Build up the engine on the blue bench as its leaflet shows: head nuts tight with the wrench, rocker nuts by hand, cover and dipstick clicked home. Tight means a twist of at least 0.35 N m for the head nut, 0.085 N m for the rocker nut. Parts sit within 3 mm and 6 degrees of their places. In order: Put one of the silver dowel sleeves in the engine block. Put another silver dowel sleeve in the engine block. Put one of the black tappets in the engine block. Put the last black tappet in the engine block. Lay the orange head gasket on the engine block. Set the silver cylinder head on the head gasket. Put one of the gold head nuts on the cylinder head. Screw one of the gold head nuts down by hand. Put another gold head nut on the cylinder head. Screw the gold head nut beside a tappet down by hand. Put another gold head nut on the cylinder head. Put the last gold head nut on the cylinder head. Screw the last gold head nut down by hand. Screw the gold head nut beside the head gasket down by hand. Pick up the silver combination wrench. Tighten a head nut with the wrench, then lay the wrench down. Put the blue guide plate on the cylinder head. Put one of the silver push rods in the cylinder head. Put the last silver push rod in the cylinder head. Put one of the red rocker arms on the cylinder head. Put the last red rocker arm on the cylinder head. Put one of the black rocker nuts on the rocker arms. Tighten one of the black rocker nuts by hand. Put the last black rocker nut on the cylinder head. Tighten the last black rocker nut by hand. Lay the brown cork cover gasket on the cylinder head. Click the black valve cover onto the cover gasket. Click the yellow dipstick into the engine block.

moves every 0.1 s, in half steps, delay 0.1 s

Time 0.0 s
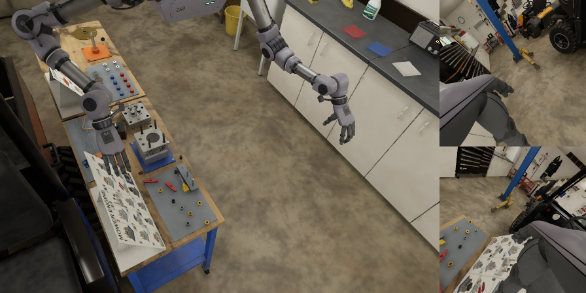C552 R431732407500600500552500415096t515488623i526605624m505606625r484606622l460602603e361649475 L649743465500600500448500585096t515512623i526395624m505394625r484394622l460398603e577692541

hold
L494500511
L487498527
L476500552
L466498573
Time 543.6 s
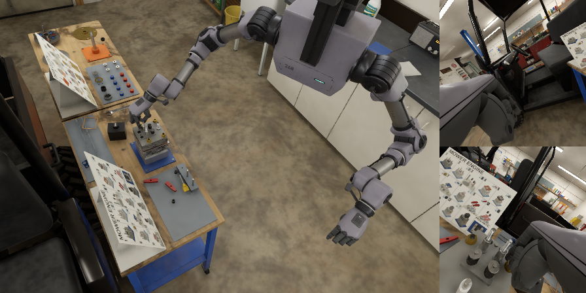C552 R430774485492598482420483443000t521544580i521549625m505544574r489540566l473538559e507702561 L621749348470594481560534573000t521456580i520453625m505456574r489460566l473463560e705712434

R488500513
R491500514i500497499
R493502516
R495502515i500495498
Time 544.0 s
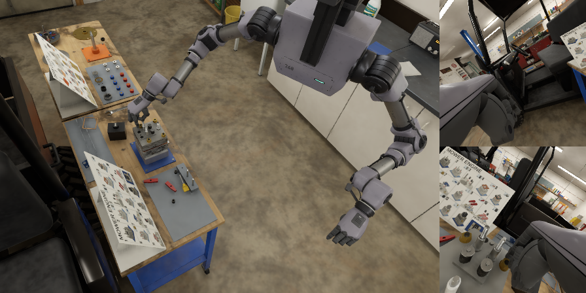C552 R428774486492598481420483443000t521544580i521550626m505544574r489540566l473538559e507701562 L621749348470594481560534573000t521456580i520453625m505456574r489460566l473463560e705712434

R501500516
R506500517i500494498
R509502514
R512502510
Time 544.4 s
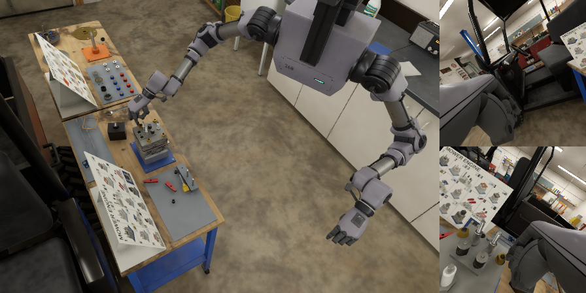C552 R428774490492598482420483443000t521544580i521549625m505544574r489540566l473538559e506699563 L620749348470594481560534573000t521456580i520453625m505456574r489460566l473463560e705712434

R510496508i500495498
R508490507i500495498
R505484497i500496499
R503482487i500501501
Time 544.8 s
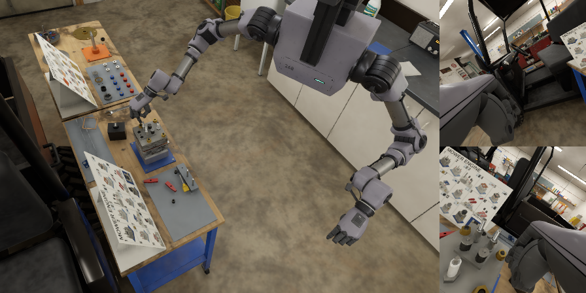C552 R430773491492598482420483443000t521544580i520544623m505544574r489540566l473538559e505696566 L621749348470594481560534573000t521456580i520453625m505456574r489460566l473463560e705712434

R505486474i500503501
R507492468
R505502468
R503512477
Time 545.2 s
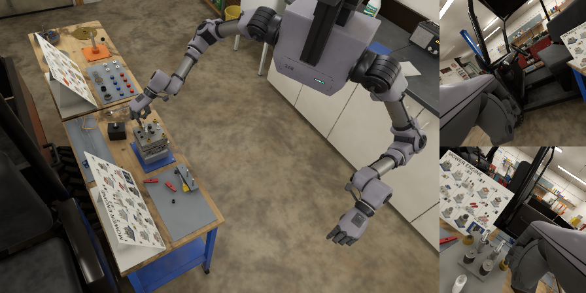C552 R431770486492598482420483443000t521544580i520546624m505544574r489540566l473538559e505696565 L621749348470594481560534573000t521456580i520453625m505456574r489460566l473463560e705712434

R499518488
R500518498
R499514506
R496506509i500501500
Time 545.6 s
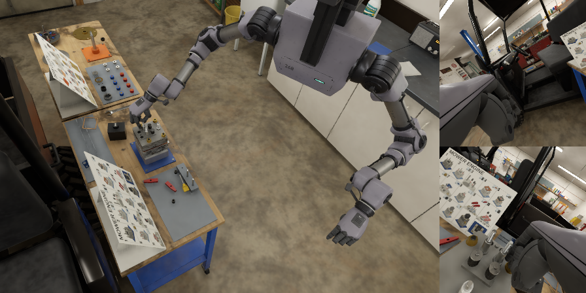C552 R431774484492598482420483443000t521544580i520547624m505544574r489540566l473538559e508702561 L621749348470594481560534573000t521456580i520453625m505456574r489460566l473463560e705712434

R492502510i500501500
R488500511i500501501
R488498511i500502501
R490500512i500495499
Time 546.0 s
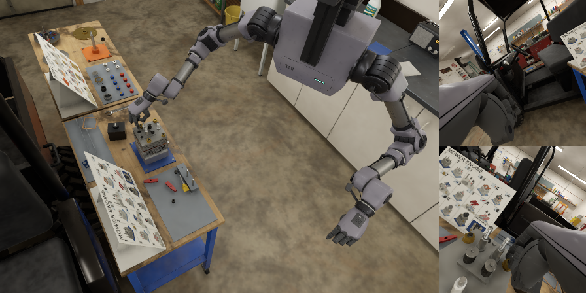C552 R429774485492598482420483443000t521544580i521552626m505544574r489540566l473538559e507702561 L621749348470594481560534573000t521456580i520453625m505456574r489460566l473463560e705712434

R495500513i499493498
R497500513i500495498
R501500514i500494498
R505502515
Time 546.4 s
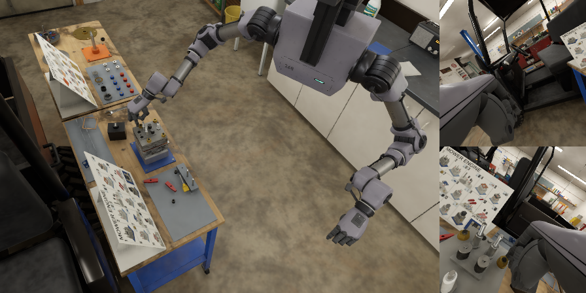C552 R428774488492598482420483443000t521544580i521549625m505544574r489540566l473538559e506700562 L620749348470594481560534573000t521456580i520453625m505456574r489460566l473463560e705712434

R509502514
R513502512i499494498
hold
Ri499494498
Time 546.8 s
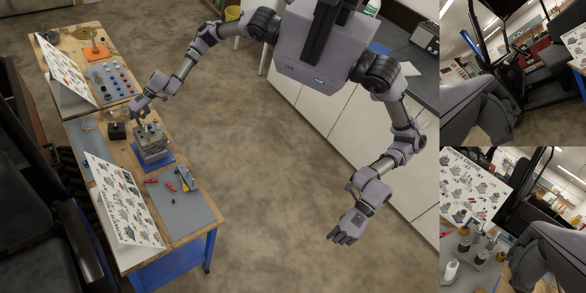C552 R429774491492598482420483443000t521544580i520548625m505544574r489540566l473538559e506698564 L620749348470594481560534573000t521456580i520453625m505456574r489460566l473463560e705712434

hold
Ri500498499
R502498500i500498499
R500494502
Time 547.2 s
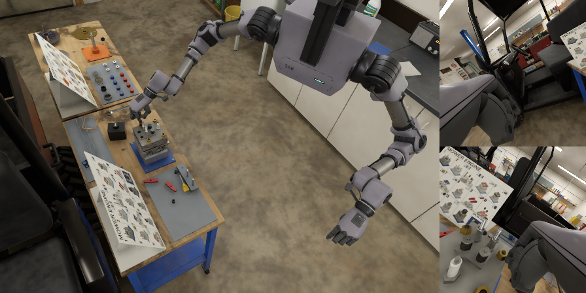C552 R429774491492598482420483443000t521543580i520543623m505544574r489540566l473538559e506697565 L621749348470594481560534573000t521456580i520453625m505456574r489460566l473463560e705712434

R501490504i500502501
R502484498i500503501
R503482487i500504501
R505484474i500502501
